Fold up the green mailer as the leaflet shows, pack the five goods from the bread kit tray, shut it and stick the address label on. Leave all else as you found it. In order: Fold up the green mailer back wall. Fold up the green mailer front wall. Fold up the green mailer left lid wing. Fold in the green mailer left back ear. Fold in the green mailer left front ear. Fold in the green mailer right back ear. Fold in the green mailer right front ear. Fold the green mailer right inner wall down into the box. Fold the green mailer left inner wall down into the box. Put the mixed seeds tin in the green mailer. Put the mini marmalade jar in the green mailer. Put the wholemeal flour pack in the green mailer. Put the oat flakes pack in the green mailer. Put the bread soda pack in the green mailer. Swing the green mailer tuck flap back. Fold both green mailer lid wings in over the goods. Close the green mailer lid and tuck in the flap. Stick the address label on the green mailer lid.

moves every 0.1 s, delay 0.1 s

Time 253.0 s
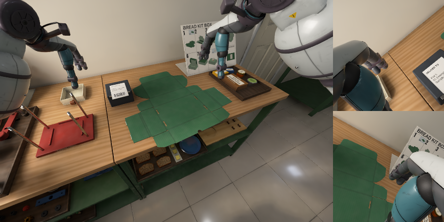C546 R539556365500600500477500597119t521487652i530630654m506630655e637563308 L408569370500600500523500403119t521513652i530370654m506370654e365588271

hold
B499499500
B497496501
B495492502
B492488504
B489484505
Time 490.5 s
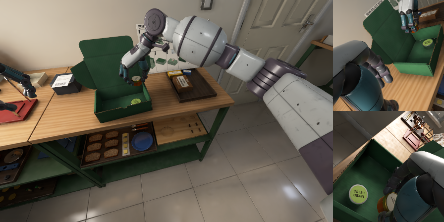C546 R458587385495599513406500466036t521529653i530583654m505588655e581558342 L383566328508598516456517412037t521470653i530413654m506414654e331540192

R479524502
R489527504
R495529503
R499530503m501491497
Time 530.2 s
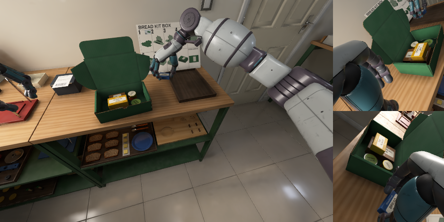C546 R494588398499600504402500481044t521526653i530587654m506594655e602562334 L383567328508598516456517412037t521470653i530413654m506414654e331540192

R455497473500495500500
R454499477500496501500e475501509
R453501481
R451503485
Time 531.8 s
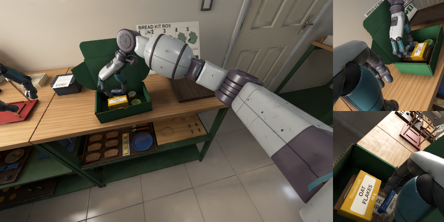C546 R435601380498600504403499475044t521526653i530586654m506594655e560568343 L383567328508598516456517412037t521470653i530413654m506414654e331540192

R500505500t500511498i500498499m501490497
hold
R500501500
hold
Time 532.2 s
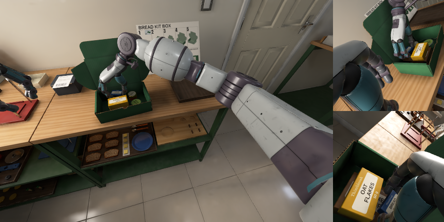C546 R435603380498600505403499475044t521525653i530586654m506594654e560570343 L383567328508598516456518412037t521470653i530413654m506414654e331540192

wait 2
R500500500
R500502500
R500503500
R500503500
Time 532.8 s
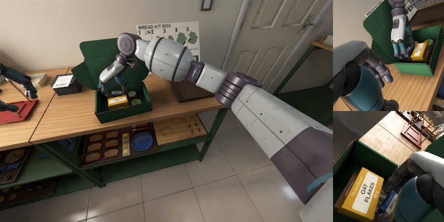C546 R434603380498600505403499475044t521525653i530586654m506594654e560570343 L383567328508598516456518412037t521470653i530413654m506414654e331540192

R500503499
R500503499
R500503499
hold
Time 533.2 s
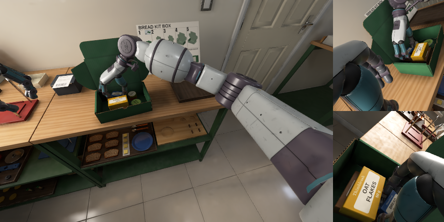C546 R434605380498600505403499475044t521525653i531586654m506594654e560571342 L383567328508598516456518412037t521470653i530413654m506414654e331540192

hold
Rt501511498i499500500
hold
hold
R500501500
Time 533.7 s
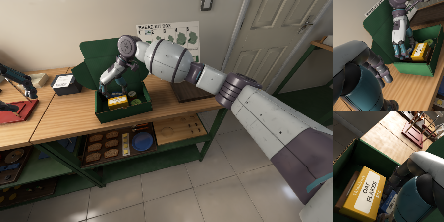C546 R434605380498600505403499475044t522525653i530586654m506594654e560571342 L383567328508598516456518412037t521470653i530413654m506414654e331540192

R500502500t499508499i500499500m500493498
Rt500503500m500498500
Rt500499500i500501500m500501500
hold
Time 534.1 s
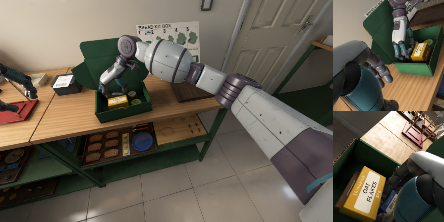C546 R434605380498600505403499475045t522525653i530587654m505595655e560571342 L383567328508598516456518412037t521470653i530413654m506414654e331540192

Rt500499500i500502500
Rt500498500m501500500
Rt500496500i500504500m500503500
Rt500492500i500509500m500506500
Rt500491500i499511500
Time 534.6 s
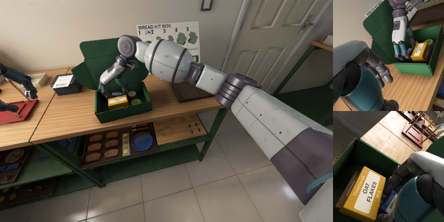C546 R434605380498600505403499475050t522523653i530590654m506597655e560571342 L383567328508598516456518412037t521470653i530413654m506414654e331540192

Ri500506501m500502500
Rt500498500i500504501m500499500
R500499501t500501500m500497500
R499497501i500503501m500497500
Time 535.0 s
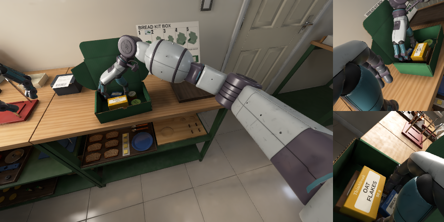C546 R435605380498600505403499475062t522516653i530597655m506600655e560571342 L383567328508598516456518412037t521470653i530413654m506414654e331540192

R499496501t500502500
R500494500i499500500
R501489499i500498499
R501482498
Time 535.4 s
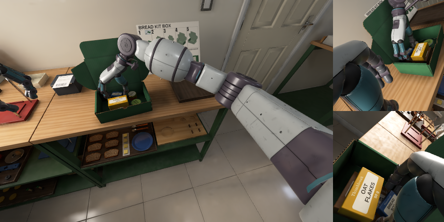C546 R435602380498600505403499475060t522518653i529599655m506598655e560570342 L383567328508598516456518412037t521470653i530413654m506414654e331540192

R501474498
R501471498500501500500e501483505
R501478499
hold
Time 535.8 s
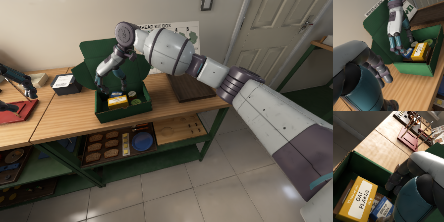C546 R435593379498600505403499476060t522518653i530598654m506598655e560566344 L383567328508598516456518412037t521470653i530413654m506414654e331540192

hold
hold
hold
R501488499500504500500
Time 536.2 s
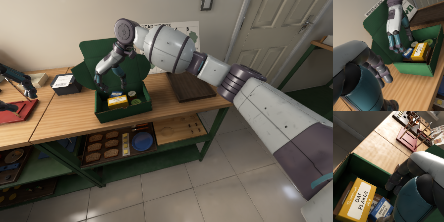C546 R435592379498600505403499476060t522518653i530598654m506598655e561564344 L383567328508598516456518412037t521470653i530413654m506414654e331540192

R503475497499510501500t500501500i500499500m500499500
R505466497499515502500t500503500i500498500
R507469497499517502500t500501500i500499500m500498500
R506470497499518502500t500502500i500499500m500499500
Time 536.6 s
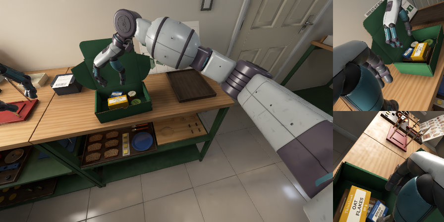C546 R437581378497600504400497494057t522520653i530596654m506597655e565560345 L383567328508598516456518412037t521470653i530413654m506414654e331540192

R505473496499519502500t500505500i500497500m500497500e515484501
R504474495499519502500t499500500i500500501m500499500
R505473494499518502500t500504500i500497500m500498500
R507473495499519502500t499499500i500499500
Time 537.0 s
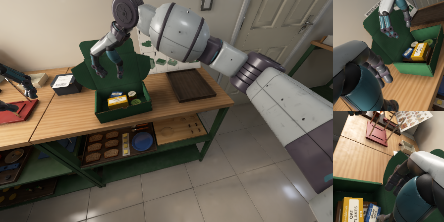C546 R439570376495600503402495520053t522522653i530595655m506595655e571554345 L383567328508598516456518412037t521470653i530413654m506414654e331540192

R508471497499519502500t500501500
R507472500500519502500m500499500
R505475501501518502500i500499500m500499500e506482501
R502476503502519502500t500502500i500498500
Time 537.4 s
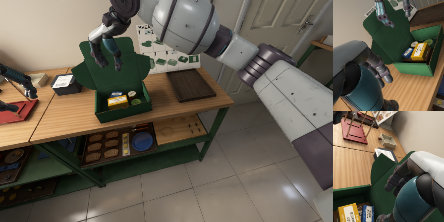C546 R441560376494600504410492542051t522522653i530594655m506594655e573549345 L383567328508598516456518412037t521470653i530413654m506414654e331540192

R502477504502519502500t500501500i500499500m500499500
R501476506502519502500t500502500i500499500
R502477506502518502500t500505500i500497500m500497500
R501477506502518502500t500499500i500499500m500499500
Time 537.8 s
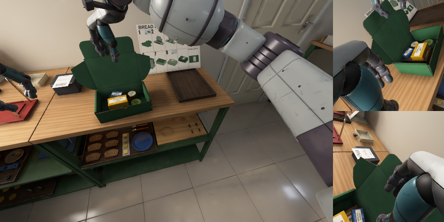C546 R442551378492599508424489564049t522524653i530592655m506593654e573542345 L383567328508598516456518412037t521470653i530413654m506414654e331540192

R502478506502519501500t500503500i500497500m500498500e492480501
R502477507502519501500t500499500i500501500
R501477508502518501500i500501500
R497483515501516501500i500501500
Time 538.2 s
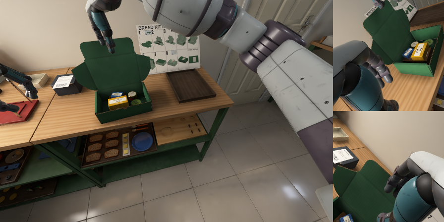C546 R443541381492599513446485583045t522525653i530591655m506591654e569534346 L383568328508598515456517412037t521470653i530413654m506414654e331540192

R492488523501513500500
R489494532501511500500e478488502
R488497535501509500500
R489499533501507500500
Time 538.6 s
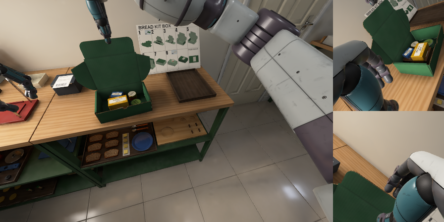C546 R439537392494599514460485591046t522525653i530591655m506590654e561528347 L383566328508598515456517412037t521470653i530413654m506414654e331540192

R491498527501505500500
R494501516501503500500
R497501508501502500500
hold
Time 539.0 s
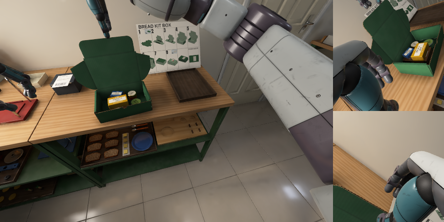C546 R437536400495599515465484593046t522525653i530591655m506591654e555528347 L383566328508598516456518412037t521470653i530413654m506414654e331540192

hold
hold
Rt500501500i500499500
R500502499t500506499i500496499m500498499
R500507498t500502500i500497500m500497500
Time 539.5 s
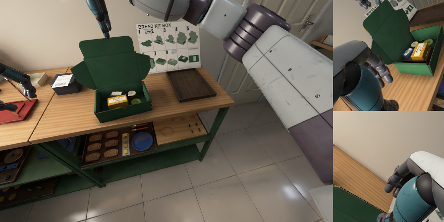C546 R437536400495599515466484592044t522526653i530590654m506590654e555528347 L383566328508598516456518412037t521470653i530413654m506414654e331540192

R500513498t500504500i500496500m500495500
R500517498t500502501i500497501e505507500
R500518499t500504500i500495500m500495500
R501516499i500495500m500495500
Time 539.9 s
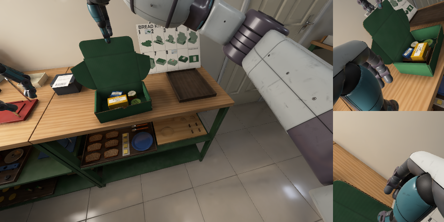C546 R437543399495599516466484592035t522530653i530585655m506585654e557531347 L383567328508598516456518412037t521470653i530413654m506414654e331540192

R501516499t499504500i500494500m500495500
R500510500i500495500m500495500
Rt500503500i500496500
R500501500t500504500
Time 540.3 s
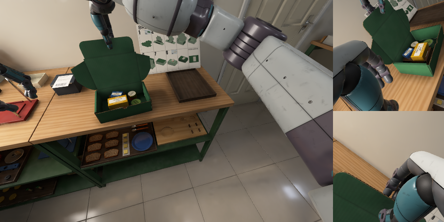C546 R437547399495599515466484592025t521534653i530579655m506579654e557534347 L383567328508598516456518412037t521470653i530413654m506414654e331540192

Rt500502500i500498500
Rt501510498i500493498m500497499
Rt500501500i500497500m500497500
Rt500503500i500496500m500496500
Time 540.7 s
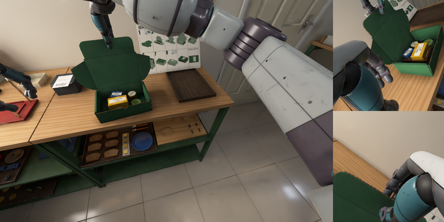C546 R437547399495599515466484592016t522540652i530574654m506577654e558534347 L383567328508598516456518412037t521470653i530413654m506414654e331540192

Rt499501501m500496501
Ri500496500m500496500
Rt500504500i500496500m500495500
Rt500505500i500496500m500495500
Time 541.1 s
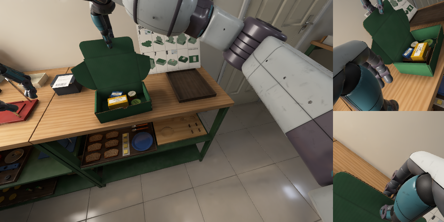C546 R437547399495599515466484592009t521542653i530571654m506572654e558534347 L383567328508598516456518412037t521470653i530413654m506414654e331540192

Ri500496500m500495500
Rt500504500i500495500m500495500
Rt500505500m500496500
Rt500504499i500498499m500499499
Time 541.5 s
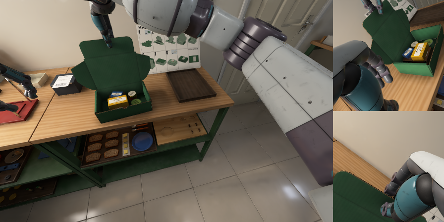C546 R437547399495599515466484592001t521545654i530567655m506566655e558534347 L383567328508598516456518412037t521470653i530413654m506414654e331540192

Rt501513496i500493497m500497498
Rt502522491i499487494m500493496
Rt503524490i499485493m501492496
Rt503524490i499484493m501491495
Rm501491496
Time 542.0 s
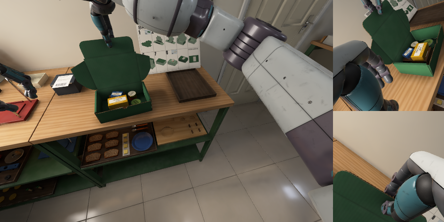C546 R437548399495599515465484592000t521548653i529566654m506566654e558534347 L383567328508598516456518412037t521470653i530413654m506414654e331540192

Rt503523491
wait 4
R500498500
hold
hold
R500498499501499501500
R501498498502499501500
R503499494506500502500
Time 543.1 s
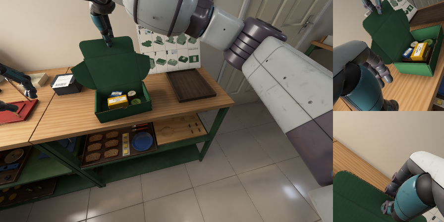C546 R437547399494599516465483592000t521548653i529566654m506566654e558534347 L383567328508598516456518412037t521470653i530413654m506414654e331540192

R503499490510500504500
R504500487513500505500
R506501487515500506500e521508498
R506502486515500506500
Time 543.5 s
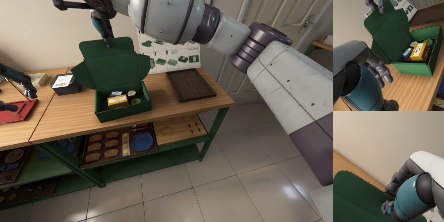C546 R438547396489595529466469589000t521548653i529566654m506566654e563537347 L383567328508598516456518412037t521470653i530413654m506414654e331540192

R506502486515500506500
R504504485515500506500
R504506486515500506500
R504507486515500506500e513515497
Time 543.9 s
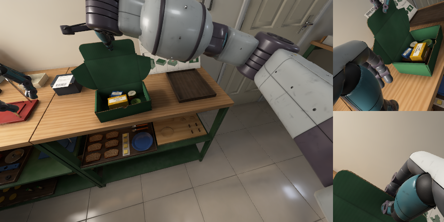C546 R440548390481584551470446578000t521548653i529566654m506566655e572543346 L383567328508598516456518412037t521470653i530413654m506414654e331540192

R505509487515500506500
R505511488516500506500
R505514489516500505500
R504516490516500505500i500483493m501490495e509521496
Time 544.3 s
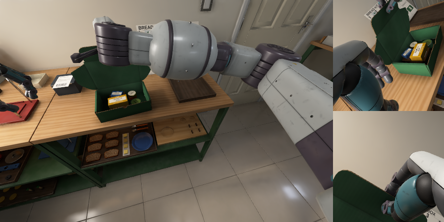C546 R441549386475571566475430566000t521549652i529567654m506567655e575548345 L383567328508598516456518412037t521470653i530413654m506414654e331540192

R504518492515500506500
R503520493515500506500
R503522495514501505500e505525495
R502523497514501505500
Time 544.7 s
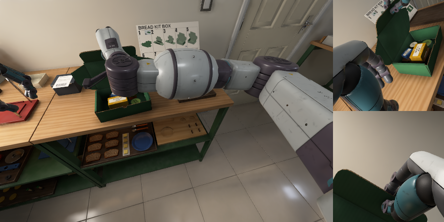C546 R443552382469550581482414547000t522550652i531568655m507568655e579559343 L383567328508598516456518412037t521470653i530413654m506414654e330540192

R501524499515500505500
R501525500515500505500e502525494
R501525500515500505500
R500524502513501505500t502522491i498483493m500490496
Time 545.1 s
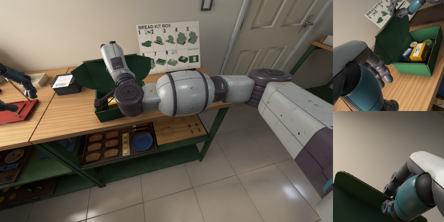C546 R444558380466530589489404528000t522549652i531567655m507567655e580567340 L383566328508598516456518412037t521470653i530413654m506414654e331540192

R500523504511501504500e497518495
R499518504507501502500
R499512503504500501500
hold
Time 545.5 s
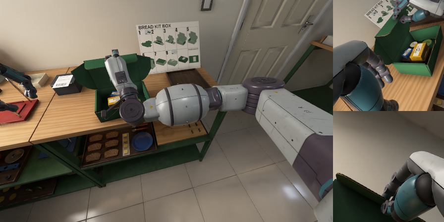C546 R444563380465516592494401515000t522548653i530567655m506567655e579573339 L383567328508598516456518412037t521470653i530413654m506414654e331540192

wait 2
Rt503525490i499484494m500491496
R499503504497501499500t502519493i499488495m500493497
R498498505494501498500t501506498i500496498m500498499
R498493505492501497500t500500499i500500499m501500500
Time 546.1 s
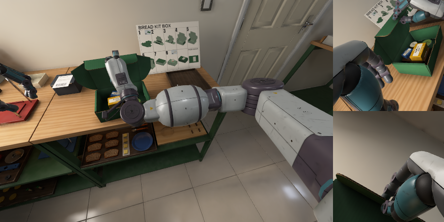C546 R443562381465516592494401515000t522548653i530566655m506567655e579572339 L383567328508598516456518412037t521470653i530413654m506414654e331540192

R498490504491500496500t500499500i500501500m500501500e501486504
R499489503491500496500t500501500
R499490503491500497500t500501500
R499493503492500497500t500498500i500501500m500501500 L500500501500499499500
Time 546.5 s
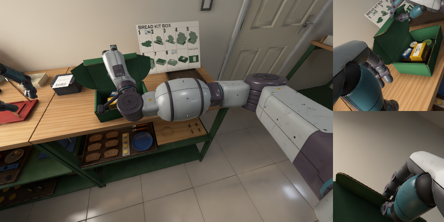C546 R443558382466528590490404526002t521547653i530569655m506569655e580568340 L383567328508598516456518412037t521470653i530413654m506414654e331540192

R499492503493500497500t500494500i500506500m501506500 L500500503500498498500
R499491500493500497500t500498500i500503499m500503499 L500501506500497497500
R501490494495500498500t500496500i500505499m500506499e500488503 L500501509500495494500
R505490487496500499500t500494500i500507499m500506499 L501501512500493491500
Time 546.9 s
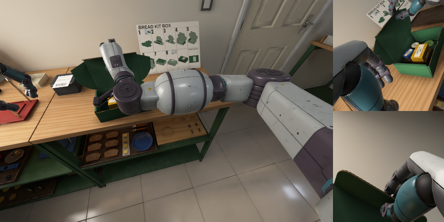C546 R443555382467538586486408536010t521543653i530573654m506574655e579564341 L383567329511598516459519411037t521470653i530413654m506414654e331541193

R510489482t500490500i499511499m500508499 L501501514500491489500
R514488480497499501500t500489500i499514499m500509500e510495498 L502501516500490488500
R520490486494498503500t500490500i500509500m499508500 L502500516500490488500
R526493496490497505500t500494500i500503501 L501500516500489488500
